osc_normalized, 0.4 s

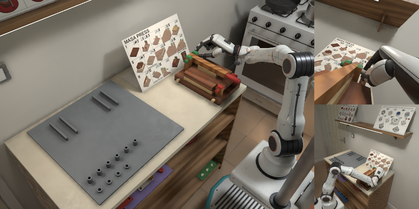R 707 -163 135, 68 39 -62, 66 3 75, 6, tips 21 46 177, 23 83 178, 9 64 89, -15 61 79, -31 59 72. Base. Camera -102 957 1070, 51 -49 -71, -69 -72 1

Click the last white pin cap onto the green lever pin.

[0.000, 0.000, 0.000, 0.000, 0.000, 0.000, 1.00, -0.012, -0.063, 0.015, -0.009, 0.059, 0.019, 0.000, 0.000, 0.000, 0.000, 0.000, 0.000, 0.000, 0.000, 0.000, 0.000, 0.000, 0.000]
